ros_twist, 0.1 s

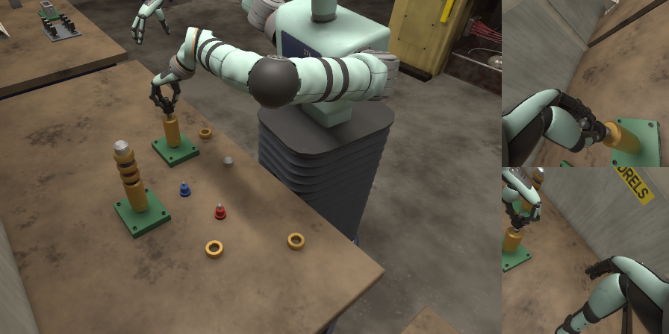R 424 -321 268, -1 0 -100, 98 20 0, 81, tips 13 -10 103, 18 89 104, 3 89 105. L 477 -96 175, 4 -2 -100, -84 55 -5, 13, tips 12 -25 104, 21 -51 106, 4 -52 105. Base. Camera 692 733 705, -37 -63 -68, -87 50 0

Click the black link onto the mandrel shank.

right_twist: {linear: {x: 0.000, y: 0.004, z: 0.001}, angular: {x: 0.00, y: 0.00, z: 0.00}}
right_gripper: {position: 0.081}
right_thumb: {thumb_x: 0.000, thumb_y: 0.000, thumb_z: 0.000}
right_index: {index_x: 0.000, index_y: 0.000, index_z: 0.000}
right_middle: {middle_x: 0.000, middle_y: 0.000, middle_z: 0.000}
left_twist: {linear: {x: 0.000, y: -0.004, z: -0.004}, angular: {x: 0.00, y: 0.00, z: 0.00}}
left_gripper: {position: 0.000}
left_thumb: {thumb_x: 0.000, thumb_y: 0.000, thumb_z: 0.000}
left_index: {index_x: 0.000, index_y: 0.000, index_z: 0.000}
left_middle: {middle_x: 0.000, middle_y: 0.000, middle_z: 0.000}
cmd_vel: {linear: {x: 0.000, y: 0.000}, angular: {z: 0.00}}
